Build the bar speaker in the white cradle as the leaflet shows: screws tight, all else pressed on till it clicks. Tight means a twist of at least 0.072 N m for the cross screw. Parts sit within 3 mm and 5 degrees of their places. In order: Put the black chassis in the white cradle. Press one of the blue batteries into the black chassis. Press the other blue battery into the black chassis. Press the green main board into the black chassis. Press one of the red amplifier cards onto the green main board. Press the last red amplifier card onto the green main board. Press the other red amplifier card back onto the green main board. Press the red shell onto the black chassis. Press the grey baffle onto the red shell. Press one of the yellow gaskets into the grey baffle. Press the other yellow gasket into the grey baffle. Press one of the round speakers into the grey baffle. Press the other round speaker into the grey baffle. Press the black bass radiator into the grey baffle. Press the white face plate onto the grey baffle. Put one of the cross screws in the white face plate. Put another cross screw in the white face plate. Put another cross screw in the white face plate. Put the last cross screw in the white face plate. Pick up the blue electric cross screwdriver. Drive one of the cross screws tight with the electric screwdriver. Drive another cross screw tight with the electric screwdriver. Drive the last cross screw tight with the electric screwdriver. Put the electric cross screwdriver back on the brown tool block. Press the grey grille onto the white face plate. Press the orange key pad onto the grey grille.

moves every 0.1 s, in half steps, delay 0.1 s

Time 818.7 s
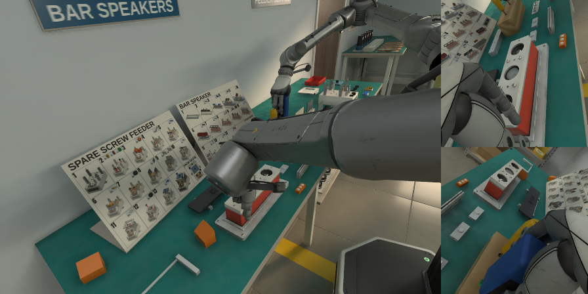C530 R556600504501600499437500422036t514524634i526575635m507577635r489547560e647510536 L503610363500600500487500401007t516466635i517433635m507453580r489457571e547517281

Rt504540485
Rt504540485
Rt504540485
Rt503538487i498481494m499481493
R503498500t501519495i499491498m499491497
Rt500500499i499500500m500499500
Rt500499500i500501500m500501500
Ri500501500
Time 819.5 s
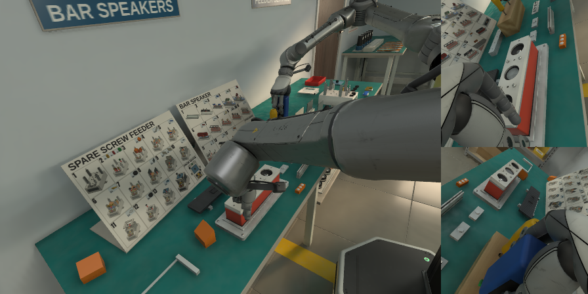C530 R557600504501600499437500422039t514522634i526576636m507578635r489547560e647510536 L503610363500600500487500401007t516466635i517433635m507453580r489457571e547517281

Rt500501500i500501500m500501500
Rt500500499i500501500m500501500
Rt500497500i500504500m500504500
Ri500502500
Rt499495500i500505500m500505500r500498503
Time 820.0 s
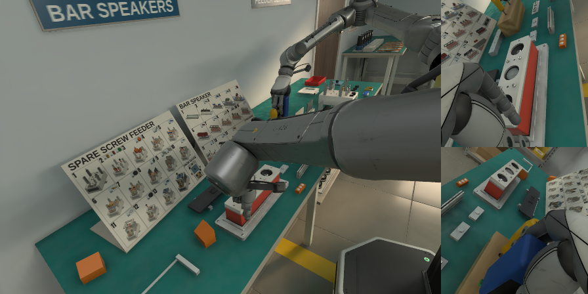C530 R557600504501600499437500422046t513519634i526580636m507582635r489547560e647510536 L503610363500600500487500401007t516466635i517433635m507453580r489457571e547517281

Rt499495500i500506500m500505500r500499505
R501488498t500497500i500505500r500499506
R501476498t500501500i500501500m500499500r500499506
R503460500t500500501i500501500m499500500r500499505
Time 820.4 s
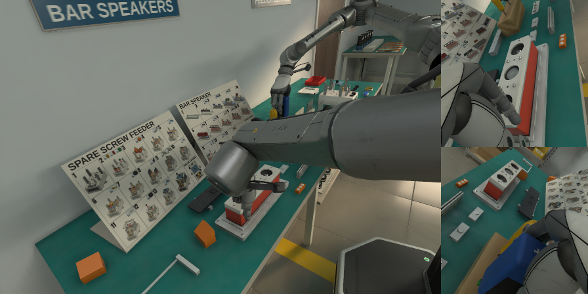C530 R556597503501600499437500422054t513516634i526585636m507586635r489545567e648509536 L503610363500600500487500401007t516466635i517433635m507453580r489457571e547517281

R503446500r500498504e508478494
R503432500t500499500m500501500r500499502
R503424500
R500432484500504500500
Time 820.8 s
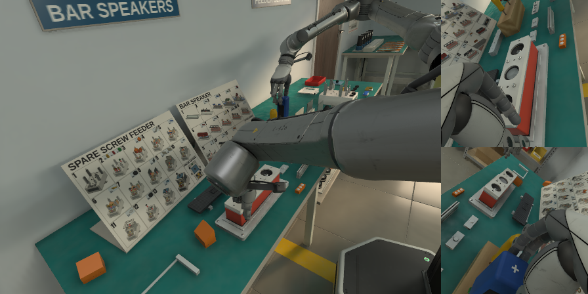C530 R557584503501600499437500422055t513515634i526586636m507586635r489543571e652504535 L503610363500600500487500401007t516466635i517433635m507453580r489457571e547517281

R497450460500508500500t500501500m500499500e498466485
R497472439500510500500i500499500
R498490426500512500500
R499500422502514501500t500501500
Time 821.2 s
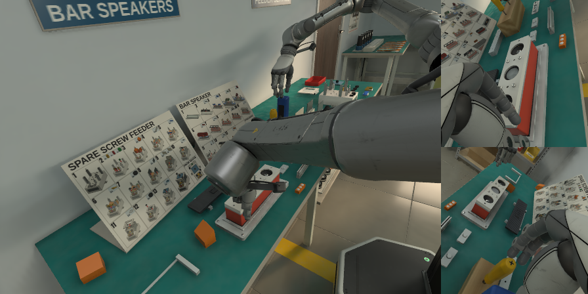C530 R556577492501600500432500427053t513516634i526585636m507585635r489543571e651497532 L503610363500600500487500401007t516466635i517433635m507453580r489457571e547518281

R498502421502516501500e467450465
R491506423502514501500t500502500i500499500m500499500e453444456
R482514426502512501500t500506499i500497499m500497499r500500499e438446446
R474522432499512502500t500501500i500498500m500498500r500500501e430452441
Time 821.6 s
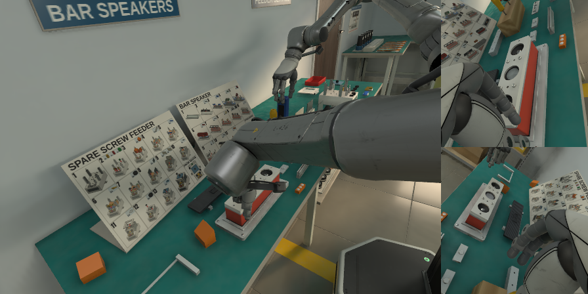C530 R553579475501600501424501435049t513519634i526584635m507584635r489543571e642485522 L503610363500600500487500401007t516466635i517433635m507453580r489457571e547518281

R468526437499512502500t500503500i500498500m500498500r500500501e425468443
R468528437499510502500t500510499i499495500m500495499r500500498e433508473
R470530437499510502500t500502500i500497500m500497500r501500500e443556514
R468528440499510502500t500502500i500498500r500500501e448580529
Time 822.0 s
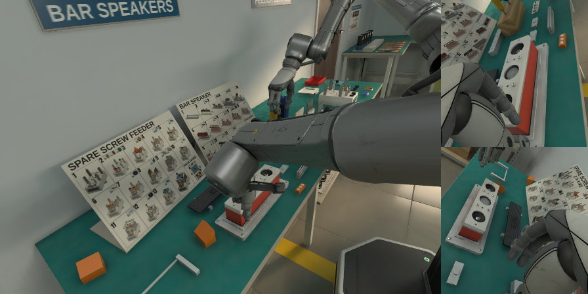C530 R546585461501600501419502441038t515525633i525579635m507580634r489543570e628485516 L503610363500600501487501401007t516466635i517433635m507453580r489457571e547517281

R464528441499512504500t500507499i500495500m500496500r500500499e443580519
R462528440499512504500t500500501i500498500m500498500r499500500e441572504
R461526439497510503500t500502500i500498500m500498500e439564494
R465526443499510502500t500506499i500496499m500496499r500500498
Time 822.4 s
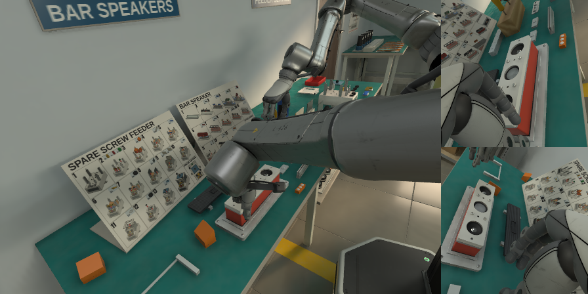C530 R538591448501600500415501448034t515526634i525577635m507577635r489543571e615498516 L503610363500600500487500401007t516466635i517433635m507453580r489457571e547518281

R468524448500510503500t500499500i501500500m500501500r500500501
R475520459500508503500t500499500i500501500m500501500
R481514470499506502500t499495501i500501501m500500501r500500502
R489506482499504502500
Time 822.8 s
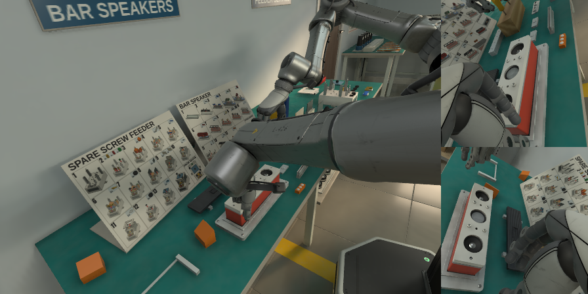C530 R532595438501600501412501453033t515527634i526576635m507577635r489543571e606506512 L503610363500600500487500401007t516466635i517433635m507453580r489457571e547517281

R498502493
hold
hold
hold
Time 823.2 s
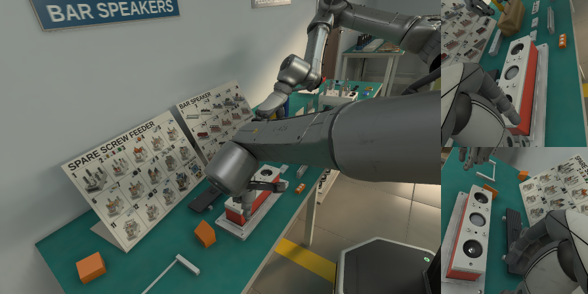C530 R531596437500600500411500454034t514526634i526575636m507575635r489543572e605507512 L503610363500600500487500401007t516466635i517433635m507453580r489457571e547517281

hold
hold
R502498501
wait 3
Lt500501500i499497501m500500502
Lt498511502i500485503m499499514
Lt495527502i502471502m498487536
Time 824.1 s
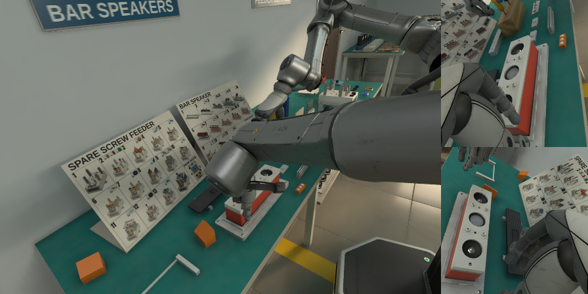C530 R531596437500600500411500454034t514526634i526575636m507575635r489543572e605507512 L503610363500600500487501401013t515469635i516427637m507453585r489457571e547517281

Lt494536499i506465499m497459549
Lt495532496i505473497m499443537
Li507484497m502450516
Lm503472502
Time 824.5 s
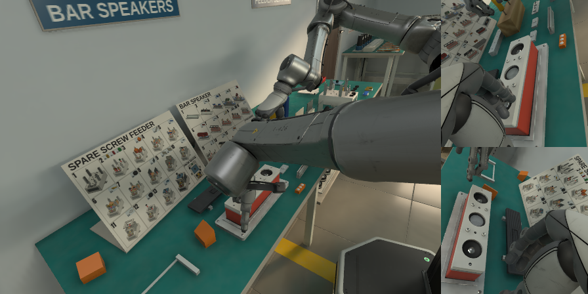C530 R531596437500600500411500454034t514526634i526575636m507575635r489543572e605507512 L503610363500600500487501401098t509508634i523390636m505398635r489457571e547517281

hold
Lt500499500i500501500m501499500
L499496507500496500500t500499500i500501500m500500501
L494496516500492500500t500498500i500501500m500502500
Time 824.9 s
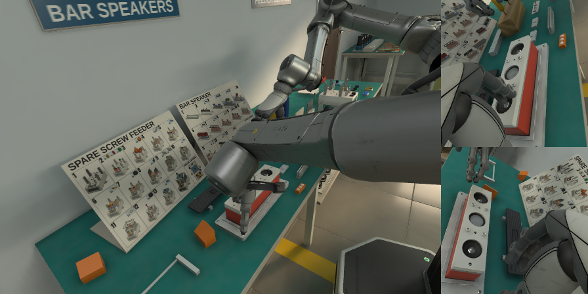C530 R531596437500600500411500454034t514526634i526575636m507575635r489543572e605507512 L502610364500600501488501401104t509509633i526389635m507388635r489457571e547517281

L488496529500486500500t500499501
L483494541500480500500t500498501i500501501m500499500
L478492550499476502500i500502500m500502500
L475492555499472502500t500494501i500503501r500500499
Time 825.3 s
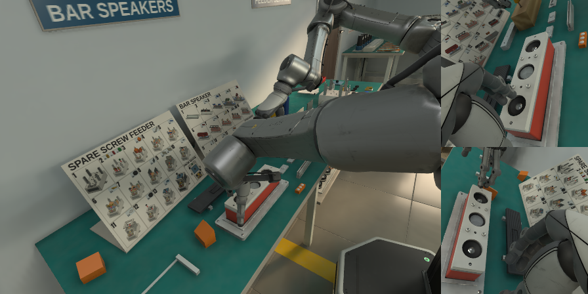C530 R531596437500600500411500454034t514526634i526575636m507575635r489543572e605507512 L498609371501600500501500400101t509507634i526390636m507389635r489457571e543517286

L474490557502470501500t500494501m500503500r500500497
L474490557502470501500t500499500i500502500r500500501e472476553
L473492558500470503500t500499499i500503499m500504500r500500501e471472560
L474492560500470503500i500503499m500504500r500500502
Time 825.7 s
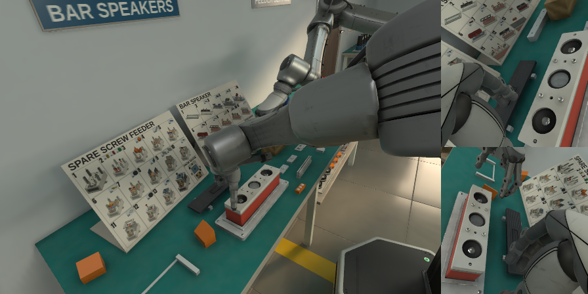C530 R531596437500600500411500454034t514526634i526575636m507575635r489543572e605507512 L491608385501600500527500404092t510502634i526395636m507394635r489457571e537512296

L474492560500470503500t500498500i500503500m500505500
L474492557500470503500m500502500
L477498557502470501500t500496500i500503500m500502500r500500498
L480506557502470501500t500498500i500503500m500503500r500500499
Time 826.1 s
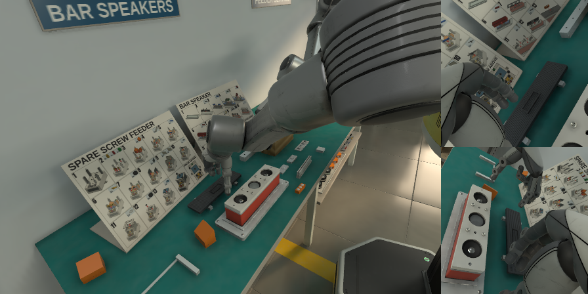C530 R531596437500600500411500454034t514526634i526575636m507575635r489543572e605507512 L485607396501600500545499411087t510500634i526398636m507397635r489457571e532513306

L481516558502470501500t500498500i500504500m500505500r500500501
L484526558502468501500i500499500m500501500r500500501
L487532558500468503500t500497500i500501500m500501500r500500499
L488536556500470503500t500501500m500502500r499500500
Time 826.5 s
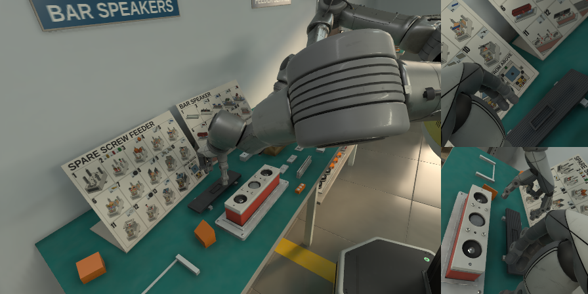C530 R531596437500600500411500454034t514526634i526575636m507575635r489543572e605507512 L481613408501600500564499423082t511498634i526400636m507400635r489457571e526524314

L491538553500472503500t500498500i500504500m500505500r500500501
L492538546503474503500t500498500i500504500r500500501
L495538533502480501500i500504500
L500542518t500498500e492538530
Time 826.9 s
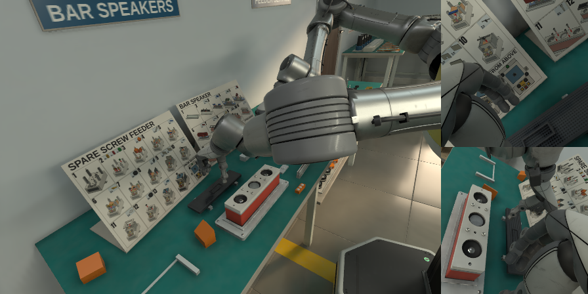C530 R531596437500600500411500454034t514526634i526575636m507575635r489543572e605507512 L479621418501600500577499436075t511496634i526404636m507405635r489457572e523535323

L502540510500498503500t500498500e494532522
L503536503
L503528500t500502500
L504524498t500498500i500502500m500503500r500500498
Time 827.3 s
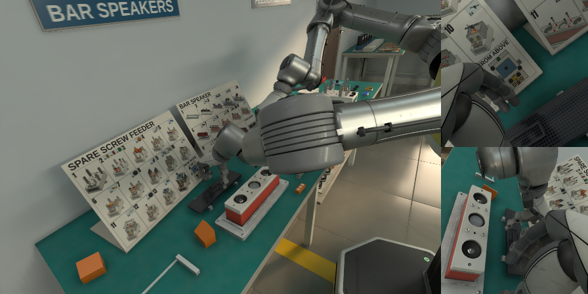C530 R531596437500600500411500454034t514526634i526575636m507575635r489543572e605507512 L479629419500600500577500437073t511495634i526405636m507405635r489457572e522540326

L500510500t500501500i500500499m500501500r500500499
Lt500498500i500499500m500499500r500500501
Li500501500m500501500r500500501
Lt500497500r500500498
Lt500500499i500501500m500499500r501500500
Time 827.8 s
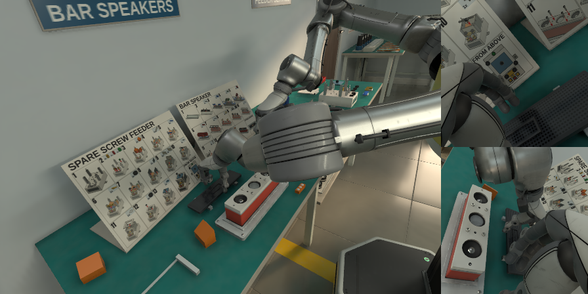C530 R531596437500600500411500454034t514526634i526575636m507575635r489543572e605507512 L479631419500600500577500437070t511493634i525407635m507407635r489457571e522542326

L503500500t500502499m500500499r500500501
L504506501t500497500i500503500m500503500r500500499
L504508501t500498500i500501500m500501500r499500500
L504508501t500496500i500502500m500501500
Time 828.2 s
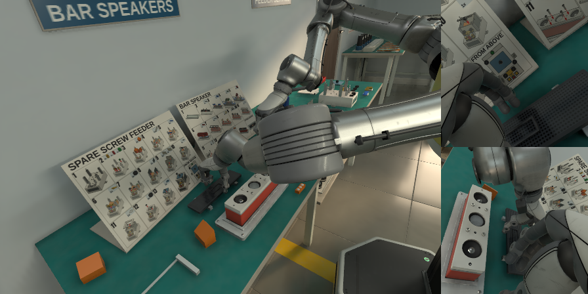C530 R531596437500600500411500454034t514526634i526575636m507575635r489543572e605507512 L479632419500600500577500437067t512492634i525409635m507408635r489457570e522543326

L504508501t500495500i500502500m500502500r500500499
L503508500t500499500i500501500m500501500r500500501
L503504500i500499500
Lm500499500r500500501
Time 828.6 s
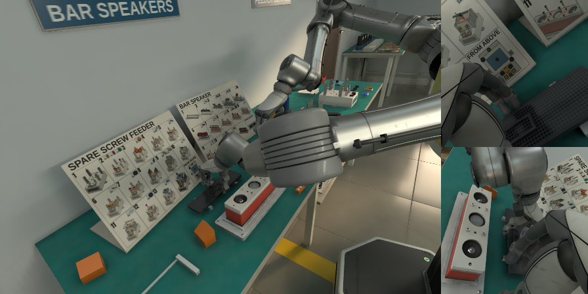C530 R531596437500600500411500454034t514526634i526575636m507575635r489543572e605507512 L479634419500600500577500437064t512489634i525409635m507409635r489457571e522545326

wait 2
L503500500
L503502500t500498500i500502500m500502500
L503502500t501495500i500505500m500505500
Lt501491500i500509500m500508500
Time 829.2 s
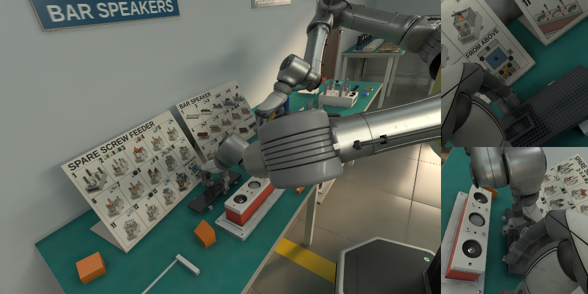C530 R531596437500600500411500454034t514526634i526575636m507575635r489543572e605507512 L479635419500600500577500437063t512489634i525410635m507410635r489457571e522545326

Lt502490500i500510500m500510500
Lt500498500i500501500m500501500
Lt500492499i500501499m500501499r500500499
Lt501485498i499503499m500503498r500500497
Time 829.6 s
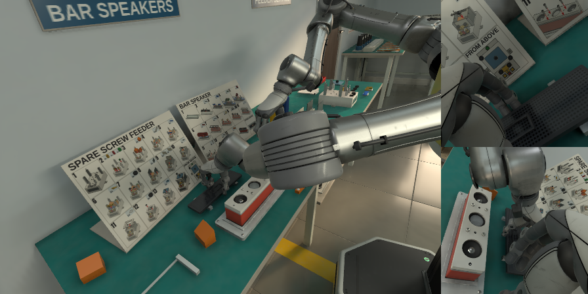C530 R531596437500600500411500454034t514526634i526575636m507575635r489543572e605507512 L479635419500600500577500437057t512487634i526414636m507414636r489457571e522545326

Lt501485498i499506499m500506498
Lt501485499i499509500m500509499r500500497
Lt501486499r500500497
Lt501486499r500500497
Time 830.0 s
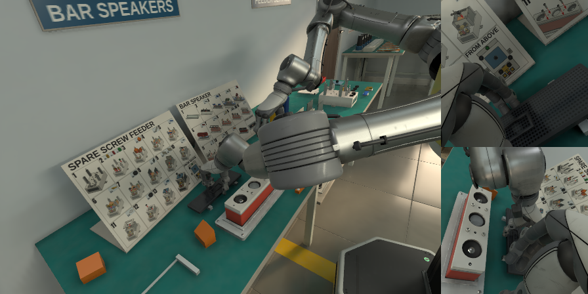C530 R531596437500600500411500454034t514526634i526575636m507575635r489543572e605507512 L479635419500600500577500437055t513485634i525413635m507413635r489457568e522545326

Lt501485498m499507499r500499497
Lt501484498r500499497
Lt501484498i500507499r500499497
Lt501484498r500499497
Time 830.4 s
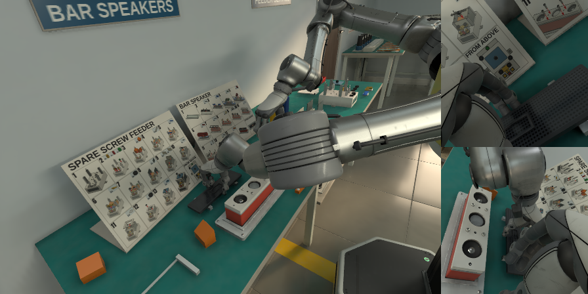C530 R531596437500600500411500454034t514526634i526575636m507575635r489543572e605507512 L479635419500600500577500437055t513485634i526414636m506414635r489455563e522545326

Lt501484498
Lt501484498r500499498
L502496501t501485498r500499499
L502486501t501485498r500499499
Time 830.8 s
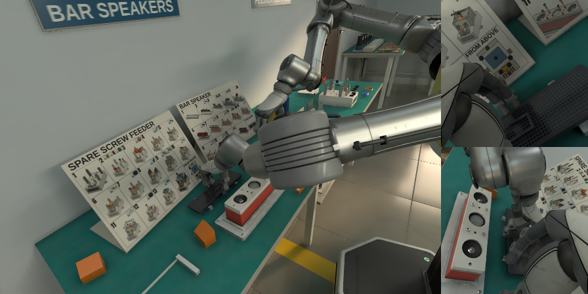C530 R531596437500600500411500454034t514526634i526575636m507575635r489543572e605507512 L479635419500600500577500437055t513485634i526414635m507414635r489454560e522545326

L503476500t501485498
L503472500t501485498
L503470500t501485498
L502468501t501485498
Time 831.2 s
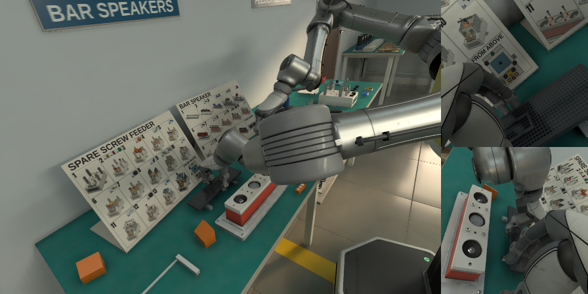C530 R531596437500600500411500454034t514526634i526575636m507575635r489543572e605507512 L479630419500600501577500437055t513485634i526414635m507414635r489454560e522542325

L502472501t501485498
L503484500t501485498
L503492500t501485498
Lt501485498
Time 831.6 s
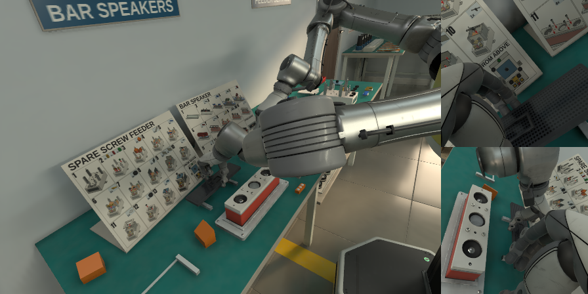C530 R531596437500600500411500454034t514526634i526575636m507575635r489543572e605507512 L479626419500600500577500437055t513485634i526414635m507414635r489454560e522539325

Lt500485498m500507498
L503496500t500485498
Re498502499 L504484498t500485498e500486506
L507470495t500485498i499507499
L509458492t500485498
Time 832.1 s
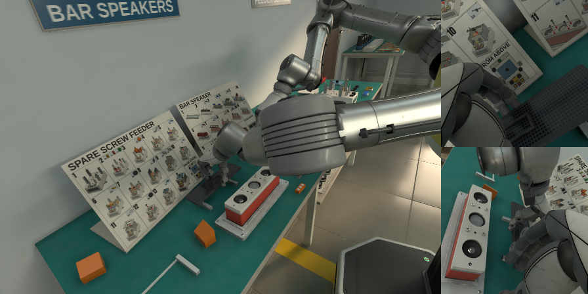C530 R531596437500600500411500454034t514526634i526575636m507575635r489543572e605507512 L479624419500600500577500437055t513485634i526414635m507414635r489454560e522536324

L511448491t500485498
L516444490t500485498
L523448489t500485498
L536464483t500485498
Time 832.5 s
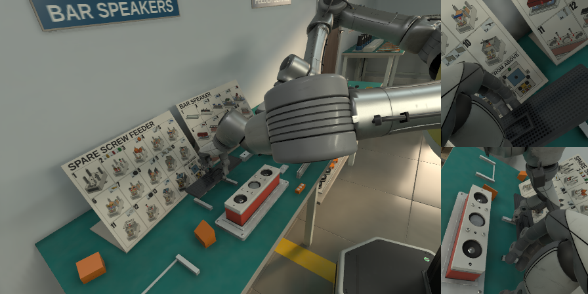C530 R531596437500600500411500454034t514526634i526575636m507575635r489543572e605507512 L482614417500600501578501437055t513485634i526414635m507414635r489454560e524529319

L547480477t500485498e508482478
L554492475t500485498
L555496477t500485498
L556496475497500500500t500485498
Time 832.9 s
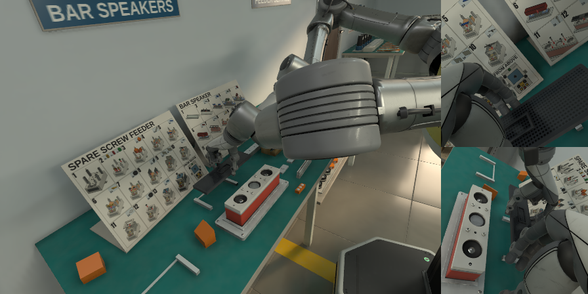C530 R531596437500600500411500454034t514526634i526575636m507575635r489543572e605507512 L492610412499600501578501437055t513485634i526414635m507414635r489454560e526527313

L556498475t500485498
L555498477t500485498
L555496477t500485498
L551496478t500485498e507496483
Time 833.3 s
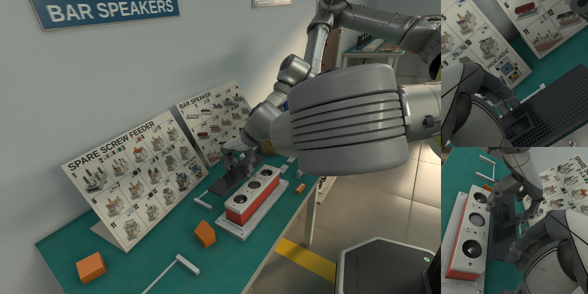C530 R531596437500600500411500454034t514526634i526575636m507575635r489543572e605507512 L505610406499600500578501437055t513485634i526414635m507414635r489454560e529528306

L544498480t500485498e506496487
L534506485t500485498e504504493
R502500501 L522514490t500485498
L511516496t500485498
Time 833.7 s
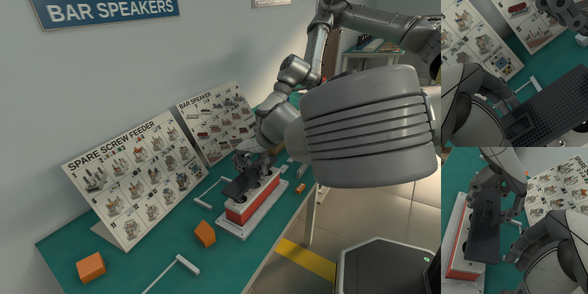C530 R531596437500600500411500454034t514526634i526575636m507575635r489543572e605507511 L512611403499600500578500437055t513485634i526414635m507414635r489454560e530528303

L506514500t500485498m500507499
L503508500t500485498
L503502500t500485498
Lt500485498
